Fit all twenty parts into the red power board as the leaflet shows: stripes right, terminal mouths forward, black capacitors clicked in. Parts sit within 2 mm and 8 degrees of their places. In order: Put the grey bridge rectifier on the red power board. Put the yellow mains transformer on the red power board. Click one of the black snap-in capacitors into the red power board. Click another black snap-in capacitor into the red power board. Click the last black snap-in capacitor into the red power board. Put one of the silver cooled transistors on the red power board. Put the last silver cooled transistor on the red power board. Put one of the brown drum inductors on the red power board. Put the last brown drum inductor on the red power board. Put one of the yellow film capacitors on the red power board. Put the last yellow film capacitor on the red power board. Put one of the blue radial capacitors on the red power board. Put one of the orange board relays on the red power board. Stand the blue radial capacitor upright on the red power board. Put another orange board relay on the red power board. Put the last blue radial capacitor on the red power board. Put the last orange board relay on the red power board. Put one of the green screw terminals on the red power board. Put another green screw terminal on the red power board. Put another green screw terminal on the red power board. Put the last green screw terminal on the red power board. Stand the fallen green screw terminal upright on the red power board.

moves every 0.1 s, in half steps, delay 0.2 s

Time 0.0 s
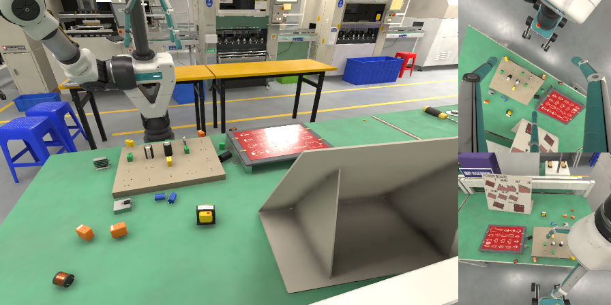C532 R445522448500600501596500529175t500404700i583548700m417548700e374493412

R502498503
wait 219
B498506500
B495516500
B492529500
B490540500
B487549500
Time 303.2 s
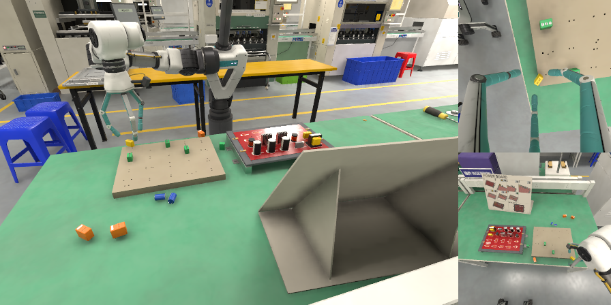C532 R417588422500600501459501409070t500458699i536520700m464521700e373539500

R502526503t500512500i489494500m511494500
R501518502t500512500i489494500m511494500
R500510503t500501500i498499500m502499500
R501506502t500506499i492495498m508496498
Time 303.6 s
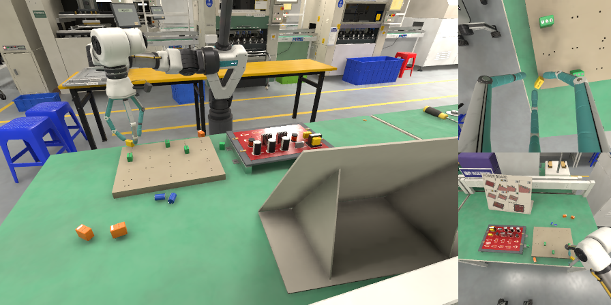C532 R417593423499600502457501410040t500473699i523513700m477513700e372540500

Rt500508497i488493495m513493495
Rt500516496i482489494m519489494
Rm518490494
Rt500505498i485493495
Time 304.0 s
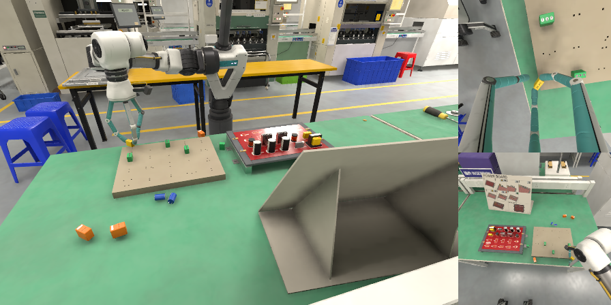C532 R417595422499600501457501410025t500483697i516508698m481510699e372541500

hold
hold
hold
hold
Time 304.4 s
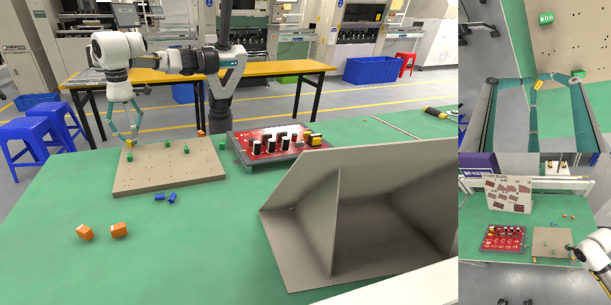C532 R417595422499600501457501410018t500491695i516505698m481507699e372541500

hold
hold
hold
R501494502t500500501
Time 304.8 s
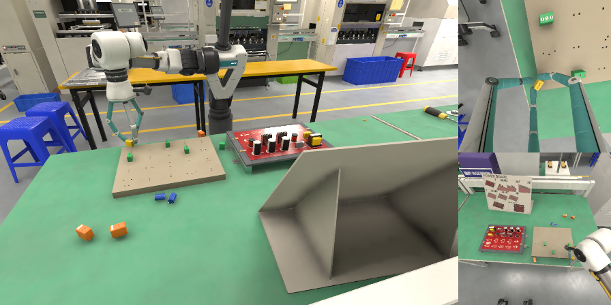C532 R417595422499600501457501410017t500491695i515504698m481507699e372541500

R500494497t500504500i492499498m517493495
Rt500492505i511510506m500504502
Ri514513507m499505502
Ri515515507m499506502
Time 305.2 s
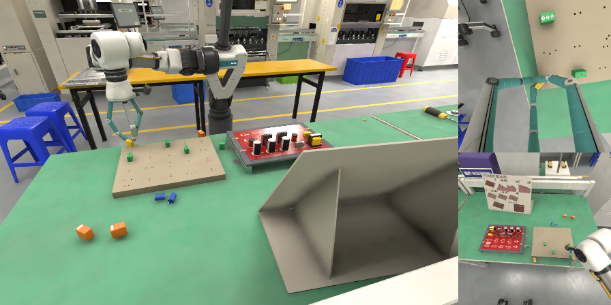C532 R416595422499600502457501410007t500491696i505499694m485504698e372541500

Ri513516505m501505501
Ri509514503m502505500
Ri501505500m503504500
R500496503i496496498m504503499
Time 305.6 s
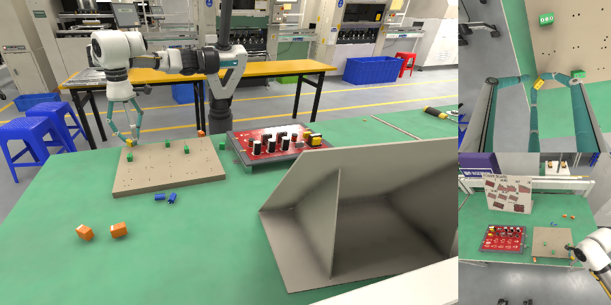C532 R417594422499600502457501410029t500483700i521513702m482509701e372541500

R500494503i494493498
R500490503i495494498m505501498
R501488502i496496499
R501486502i495496499m505500499
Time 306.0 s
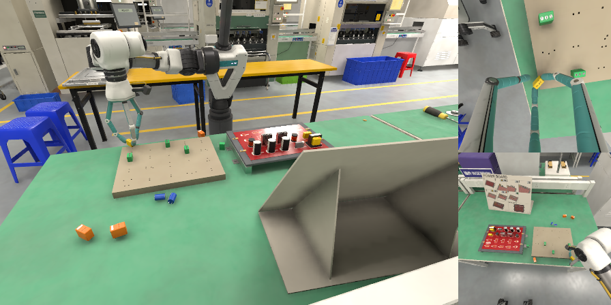C532 R416594422499600502457501410028t500483700i519512701m482511700e372541500

R502484503m505500499
R502486503i494497498m506499499
Ri493497498
Rm507499498
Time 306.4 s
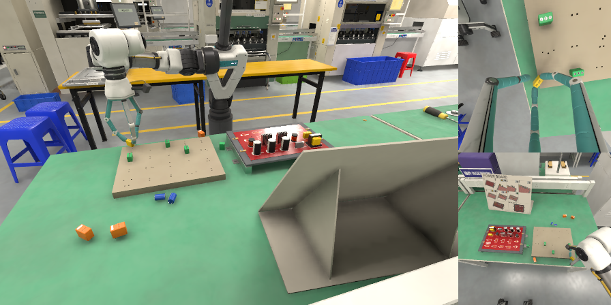C532 R416593422499600502457501410027t500483700i519510701m482510700e372541499

Ri493498498
hold
hold
Rt500495500i500502499m501501499
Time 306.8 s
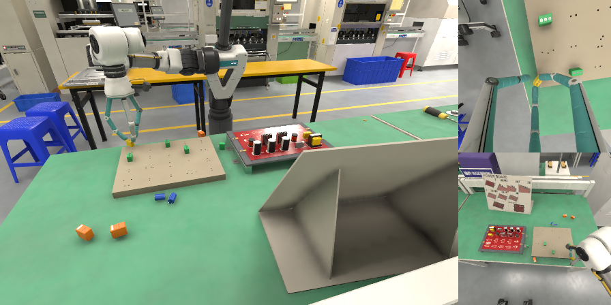C532 R416592422499600501457501410023t500483700i516508699m484510699e372540499

Rt500490499i505505499m495505499
R501498502i507506499m494506499
Rt500495500i508506500m493505500
Ri504502501m495501501
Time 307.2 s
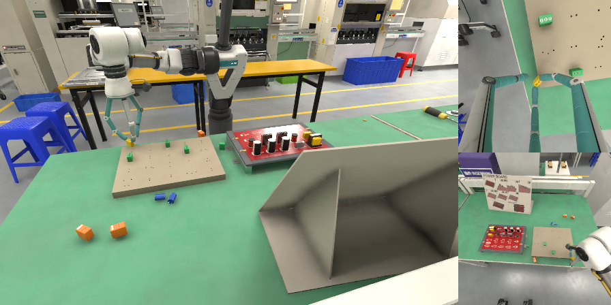C532 R416592422499600501457501410032t500475699i518511698m482512698e373540499

Ri502500501m498499501
R502496503499504498500
R504496505496512498500
R502500506496516498500
R501508504
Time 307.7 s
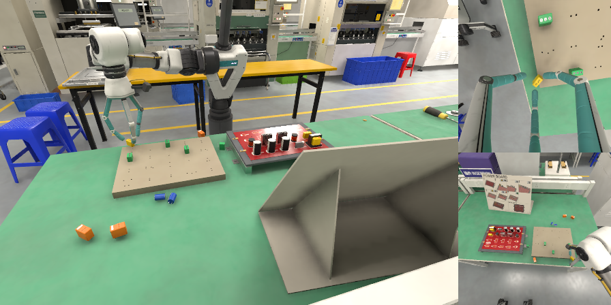C532 R416592422499600501457501410043t500472700i524514699m476514699e373540499

R501514504
R501514502
R502510503
hold
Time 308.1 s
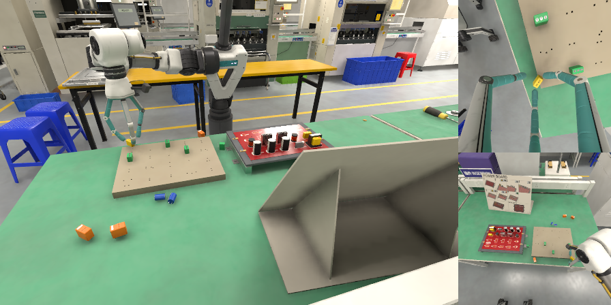C532 R416593422500600500451500413042t500472700i524514699m477514699e371541501

hold
hold
hold
R502496503500506500500
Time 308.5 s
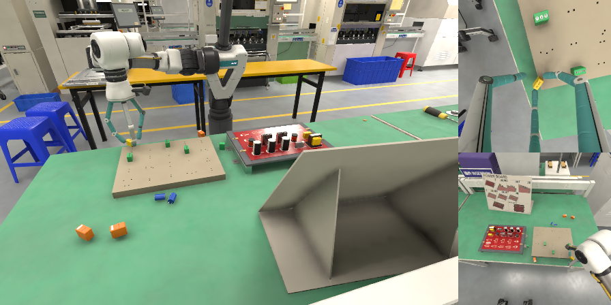C532 R416595422500600500451500413042t500472700i524514699m477514699e371542501

R504494505500510500500
R504494505500510500500
hold
hold
hold
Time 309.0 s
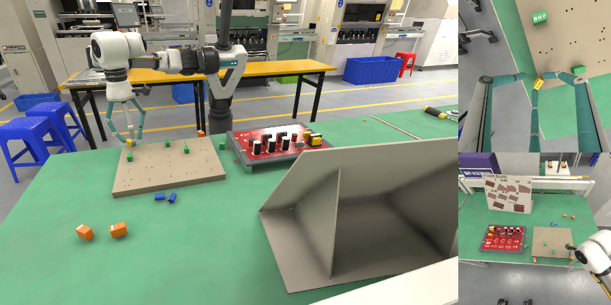C532 R416595422500600500447500415042t500472700i524514699m477514699e371542501

hold
Rt500511500i492495502m508495502
hold
Rt500512500i491495501m509494501
Ri488493499m512493499
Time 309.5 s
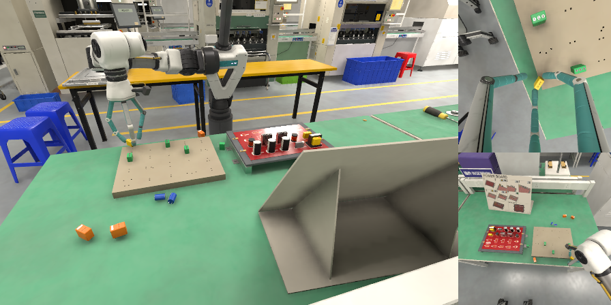C532 R417595423500600500446500416033t500478700i521512700m480512701e371542501

Ri487493498m514493498
hold
Rm513496497
Ri488496497m513498497
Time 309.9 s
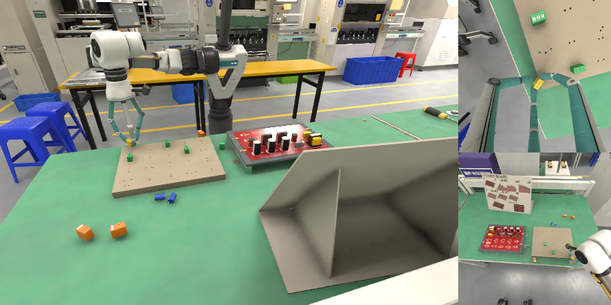C532 R416595422500600500446500416022t500487700i518509703m483507703e371542501

hold
hold
R501496502
R500494500
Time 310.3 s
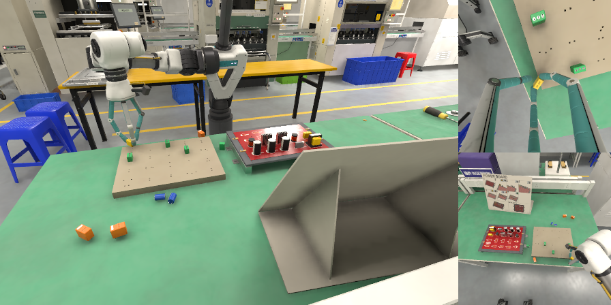C532 R416595422500600500446500416021t500487700i518509703m483507703e371542501

hold
R501492502
R501490502
R501488502
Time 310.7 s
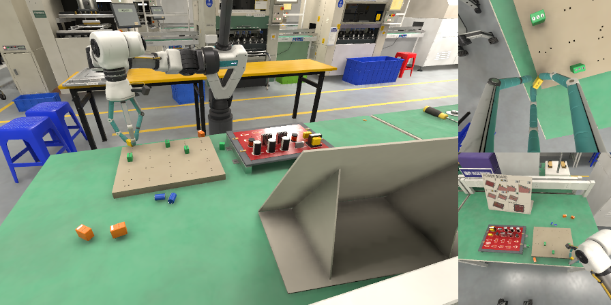C532 R416595422500600500446500416021t500487700i517508703m483506703e371542501

R501486502
R502486503
R502486503
hold
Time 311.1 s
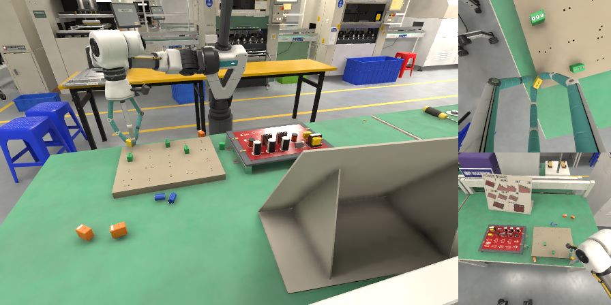C532 R416594422500600500446500416021t500487700i518507703m483507703e371542501

hold
hold
Ri491498498m510498498
Ri497499499m503500499
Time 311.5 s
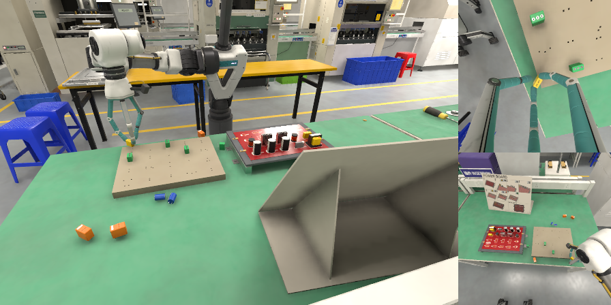C532 R416593422500600500446500416021t500487700i518507703m483507704e371541500

R502494503t500499500i501500500m500501500
Rt500498500i501501500m499502500
Rt500497500i501501500m499502500
Rt500497500i502502500m498502500
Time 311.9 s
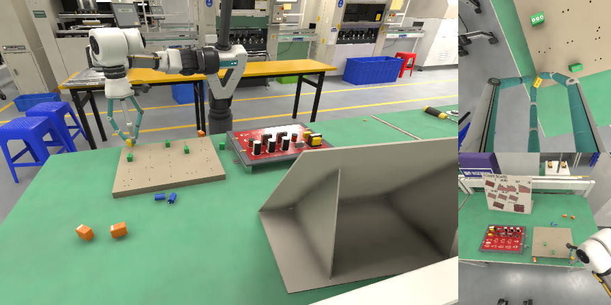C532 R416593422500600500446500416023t500486700i519507703m481507704e372541500

Rt500495500i504503499m496503499
Rt500491500i505505498m494505497
Rt500490500i504505498
Rt500494500i501503498m499503498
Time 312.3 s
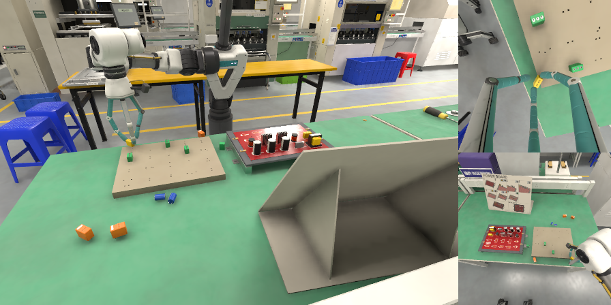C532 R416593422500600500446500416031t500481700i522510703m478510703e372541500

Rm501501499
Ri499500499m502500499
Ri499500499
R501494502
R501490502t500501500
R501480502
R502474503498506501500
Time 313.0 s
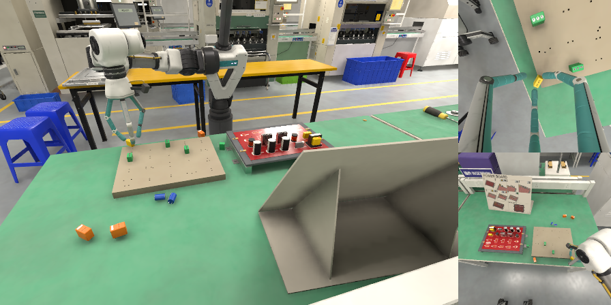C532 R416593422500600500446500416040t500473700i523513699m477513700e372541500

R501474502498532501500e505486496
R502478499499564498500e504488495
R502486496499594498500e508490494
R504492495499614498500e507496492
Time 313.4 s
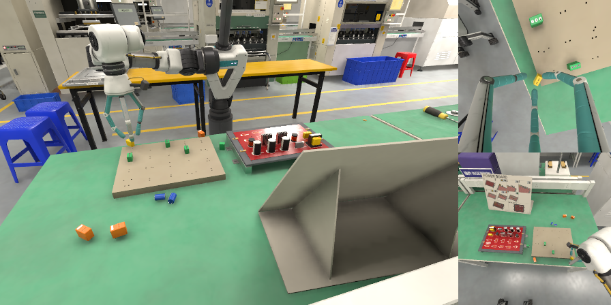C532 R416590422500600500443500418039t500474700i523513699m477513700e372540500

R504496495500624500500e508494494
R504494495500626500500
R505496496500620500500
R505498496500610500500
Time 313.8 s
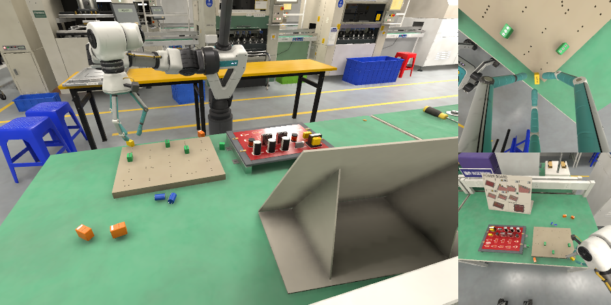C532 R416589421500600499408500462039t500474700i523513699m477513700e373539500

R503498498498592501500
R502498499498570501500
R503510500498544501500
R503522500e499504498
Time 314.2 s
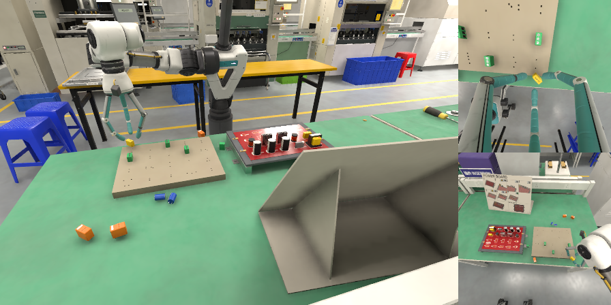C532 R417589420500600499403500523039t500474700i523513699m477513700e373538499

R501528502e497506500
R501528502e496506501
R501520504
R502514503
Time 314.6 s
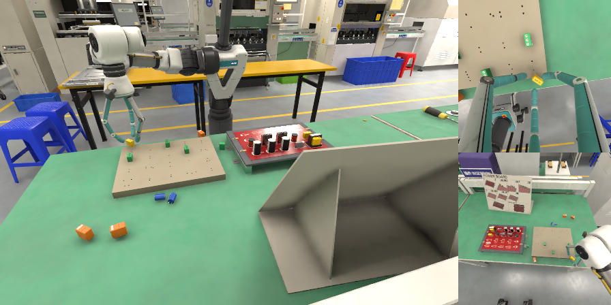C532 R417592420499600499409500542039t500474700i523513699m477513700e373539499

hold
hold
hold
R500498503
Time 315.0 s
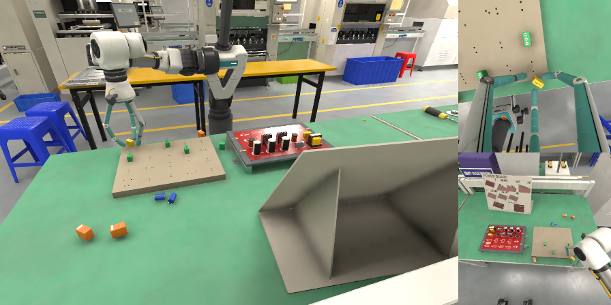C532 R417595420499600499409500542039t500474700i523513699m477513700e373540500

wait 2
R503498500t500506500i496498500m505497500
R503498498
Rt500506500i496498500m505497500
R502498499t500506500i496498500m505497500
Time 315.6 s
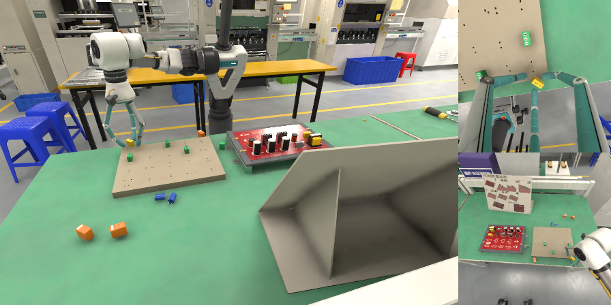C532 R417595420499600499409500542038t500475700i522513699m478513700e372540500

Rt500506500i496498500m505497500
R501496502t500506500i496497500m505497500
Rt500506499i496497500m505497499
Rt500506499i496497500m505497499
